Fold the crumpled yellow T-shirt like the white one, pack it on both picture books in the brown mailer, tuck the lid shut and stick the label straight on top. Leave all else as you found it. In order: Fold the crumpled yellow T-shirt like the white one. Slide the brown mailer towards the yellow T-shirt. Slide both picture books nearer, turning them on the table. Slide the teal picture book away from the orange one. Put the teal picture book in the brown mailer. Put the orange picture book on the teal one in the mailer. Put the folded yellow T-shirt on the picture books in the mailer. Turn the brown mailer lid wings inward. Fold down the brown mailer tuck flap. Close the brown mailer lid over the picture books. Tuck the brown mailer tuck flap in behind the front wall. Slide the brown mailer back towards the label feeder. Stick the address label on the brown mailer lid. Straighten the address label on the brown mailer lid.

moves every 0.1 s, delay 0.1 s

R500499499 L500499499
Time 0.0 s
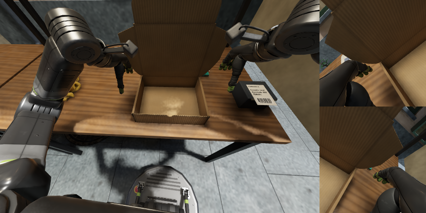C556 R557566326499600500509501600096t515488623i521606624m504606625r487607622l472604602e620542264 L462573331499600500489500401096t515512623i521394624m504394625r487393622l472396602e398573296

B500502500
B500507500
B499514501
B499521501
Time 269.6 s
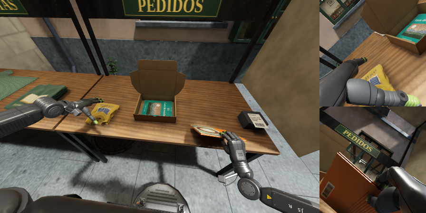C546 R580630320495547588496412547003t516541624i520560626m505558625r488556621l472555609e631583227 L400623353503599514472514405096t580510605i525364606m504357611r478356599l464381590e363556254

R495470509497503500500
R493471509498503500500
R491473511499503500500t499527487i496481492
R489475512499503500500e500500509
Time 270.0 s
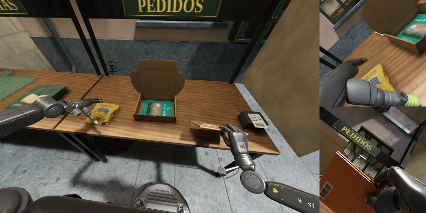C546 R578619323499551586498414551003t518540624i525559626m505557625r488556621l472555610e633578227 L400623353503599514472514405096t580510605i525364606m504357611r478356599l464381590e363556254

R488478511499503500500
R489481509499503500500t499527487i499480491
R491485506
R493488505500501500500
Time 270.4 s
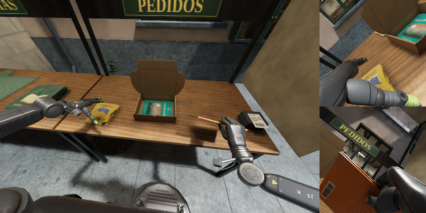C546 R574612327502553585500415553003t516541623i518560626m505557625r488555621l472554609e632579230 L400623353503599514472514405096t580510605i525364606m504357611r478356599l464381590e363556254

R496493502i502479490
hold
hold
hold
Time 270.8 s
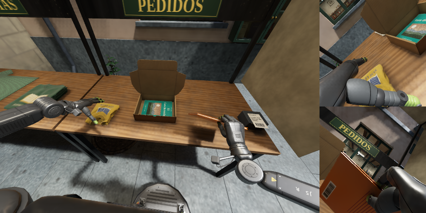C546 R572610328503553584500415553002t515541623i516559625m504557625r488555621l472554609e632580231 L400623353503599514472514405096t580510605i525364606m504357611r478356599l464381590e363556254

R494497503i504478491m500493497
R487495507500499499500
R476492512500497498500t500526487i504478490
R469492516501496496500
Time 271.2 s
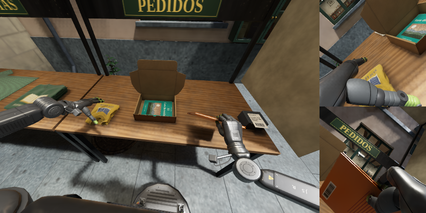C546 R569609329503554584499416554002t515541623i516559625m504557625r488555621l472554609e631582233 L400623353503599514472514405096t580510605i525364606m504357611r478356599l464381590e363556254

R465491519501496496500
R465491520501496496500t499526487i500480491
R467492521500496497500e484520530
R468493521501496497500e483517531
